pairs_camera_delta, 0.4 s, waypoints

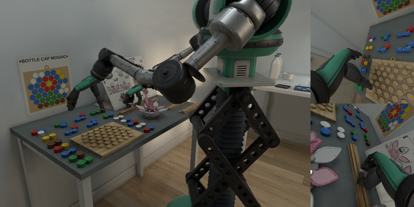R -134 19 1368, -4 95 32, -96 5 -27, 8, tips 17 31 106, 18 64 108, 7 43 74, -10 40 66, -21 39 60. L -272 11 921, 0 95 32, 100 0 0, 96, tips 15 12 123, 21 -106 124, 4 -106 125, -13 -107 122, -28 -104 102. Base. Camera 476, 1 -95 -32

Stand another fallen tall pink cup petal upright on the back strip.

R: position x=+0 y=+2 z=+1 grip=-4 thumb thumb_x=+0 thumb_y=+5 thumb_z=+0 index index_x=+0 index_y=-5 index_z=+0 middle middle_x=+0 middle_y=+0 middle_z=+0 ring ring_x=+0 ring_y=+0 ring_z=+0 little little_x=+0 little_y=+0 little_z=+0 | L: position x=+0 y=+0 z=+0 rotation rx=+0.0 ry=-0.1 rz=+0.1 | base forward=+0 left=+0 turn_left=+0.0
